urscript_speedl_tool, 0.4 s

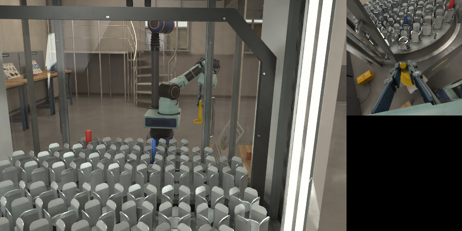R 156 316 1627, -29 70 -66, -92 0 40, 21. Base. Camera 779, 0 23 97, 100 -2 0

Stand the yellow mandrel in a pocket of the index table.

speedl(in_tool([0.159, 0.109, 0.152, -0.36, 0.01, 0.34]), a=5)
rq_move(255)
set_base([0.000, 0.000, 0.000])
